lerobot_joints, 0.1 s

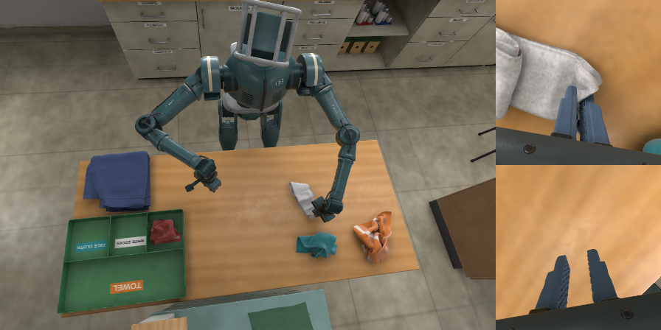R joints 73 55 -72 107 -98 96 -85, 445 -258 162, 0 0 -100, -71 -71 0, 22. L joints 78 26 -102 48 -82 75 -44, 579 249 21, -10 -4 -99, 90 42 -11, 6. Torso joints 416. Base. Camera 828 -223 1323, -37 12 -92, 12 99 8
{"right_j1.pos": 73.1, "right_j2.pos": 55.1, "right_j3.pos": -72.4, "right_j4.pos": 106.7, "right_j5.pos": -98.3, "right_j6.pos": 96.2, "right_j7.pos": -85.2, "right_grip.pos": 20, "left_j1.pos": 78.3, "left_j2.pos": 25.9, "left_j3.pos": -102.0, "left_j4.pos": 47.7, "left_j5.pos": -81.6, "left_j6.pos": 74.7, "left_j7.pos": -44.3, "left_grip.pos": 5, "t1.pos": 415.8, "forward.pos": 0.0, "left.pos": 0.0, "turn_left.pos": 0.0}

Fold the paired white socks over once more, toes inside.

{"right_j1.pos": 73.1, "right_j2.pos": 55.1, "right_j3.pos": -72.4, "right_j4.pos": 106.7, "right_j5.pos": -98.3, "right_j6.pos": 96.2, "right_j7.pos": -85.2, "right_grip.pos": 20, "left_j1.pos": 81.0, "left_j2.pos": 29.3, "left_j3.pos": -103.1, "left_j4.pos": 56.2, "left_j5.pos": -84.1, "left_j6.pos": 73.6, "left_j7.pos": -38.6, "left_grip.pos": 1, "t1.pos": 416.0, "forward.pos": -0.1, "left.pos": 0.0, "turn_left.pos": 0.0}
